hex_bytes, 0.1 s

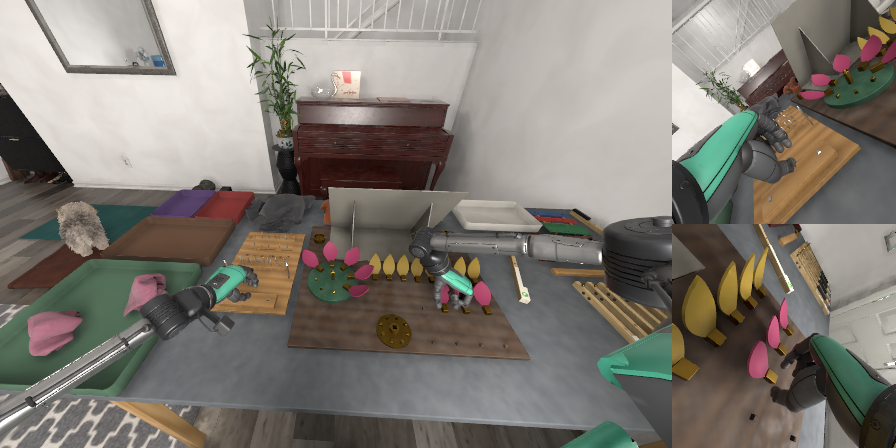R 321 549 369, -1 97 -26, 100 0 -5, 17, tips 15 24 124, 15 70 125, 6 43 74, -10 40 66, -21 40 59. L -227 513 386, 14 91 40, -31 42 -85, 15, tips 15 -31 125, 21 -62 126, 4 -62 126, -12 -62 122, -28 -65 109. Base. Camera 593, 1 60 80, 100 -2 0

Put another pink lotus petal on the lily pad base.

8127FF822800800800D11800800800800800800800800800800800800800800800800800800800800800D72800800800800800800800800800800800800800800800800800800
